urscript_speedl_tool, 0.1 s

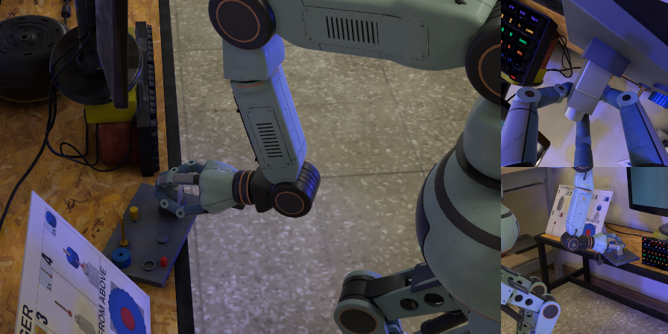R -143 1025 1072, -93 25 27, -28 0 -96, 9, tips 0 -23 144, 9 8 143, -1 -2 142. Camera 1102, 1 67 74, 100 -2 0

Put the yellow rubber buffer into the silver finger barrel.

speedl(in_tool([0.000, 0.000, 0.000, 0.00, 0.00, 0.00]), a=5)
rq_move(255)
set_thumb([0.000, 0.000, 0.000])
set_index([0.000, 0.000, 0.000])
set_middle([0.000, 0.000, 0.000])
